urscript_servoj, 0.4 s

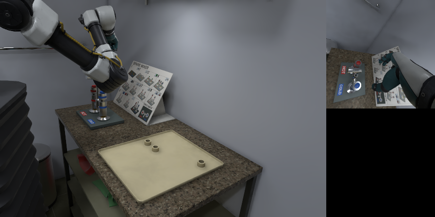R joints 25 44 114 39 -95 24, 495 -398 332, 4 4 -100, 99 -13 3, 70, tips 15 5 124, 24 89 125, 6 89 125, -10 40 66, -22 39 60. Torso joints 460. Base. Camera -669 -404 512, 91 -23 -36, -23 -97 5
servoj([0.4294, 0.7610, 1.9972, 0.6815, -1.6509, 0.4134])
rq_move(69)
set_thumb([0.015, 0.005, 0.124])
set_index([0.024, 0.089, 0.125])
set_middle([0.006, 0.089, 0.125])
set_ring([-0.010, 0.040, 0.066])
set_little([-0.022, 0.039, 0.060])
set_torso([0.460])
set_base([0.000, 0.000, 0.0000])

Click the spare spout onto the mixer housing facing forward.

halt
